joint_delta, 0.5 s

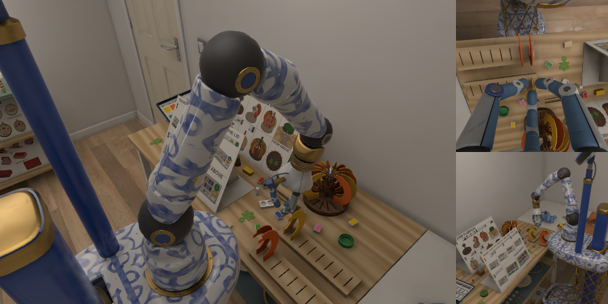R joints 35 21 29 122 -4 52 -58, 378 -24 184, -21 14 -97, 57 82 0, 14, tips 0 -15 147, 13 7 146, -13 8 146. Torso joints 590. Base. Camera -58 -426 821, 44 67 -60, 80 -59 -6

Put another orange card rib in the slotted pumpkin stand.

R510487529532441510353499t500500500i500500500m500500500 B500500500
